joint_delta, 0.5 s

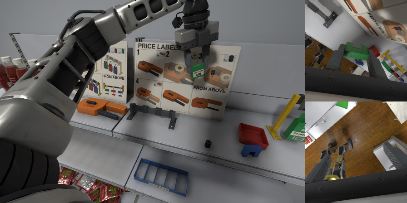R joints 134 67 -105 93 -71 115 -152, 387 -385 244, 0 0 -100, 0 -100 0, 110. L joints 114 41 -87 77 102 -98 94, 527 222 245, 21 -13 -97, 79 -56 24, 45. Torso joints 482. Base. Head 41 32. Camera 108 58 377, 64 55 -53, 65 -76 0

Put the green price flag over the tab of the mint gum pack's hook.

R500498500499501500501500 L500499500497499500498494 B475502354
